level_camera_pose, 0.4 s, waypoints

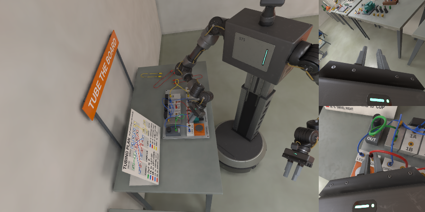R 13 1116 749, -58 76 -29, -44 0 90, 11. L 441 997 299, -49 45 -75, -47 59 66, 28. Base. Camera 2083, -14 77 62, 98 18 0
R503779437442576471456500590011 L610749325451545425453559566028 B500500500

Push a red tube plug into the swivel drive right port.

R503783437442577472456500590000
